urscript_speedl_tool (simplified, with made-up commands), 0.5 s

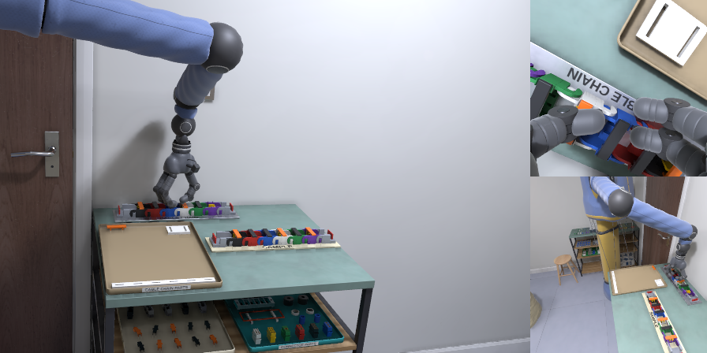R -227 660 1797, -3 100 -1, -71 -3 -71, 24, tips 0 -24 159, 15 23 160, -15 22 160. Base. Camera 717, 3 29 96, 100 -10 0

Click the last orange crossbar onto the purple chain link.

speedl(in_tool([-0.034, 0.272, 0.011, -0.02, 0.07, -1.48]), a=5)
rq_move(214)
set_thumb([0.000, 0.000, 0.000])
set_index([0.000, 0.000, 0.000])
set_middle([0.000, 0.000, 0.000])
set_base([0.000, 0.000, 0.000])
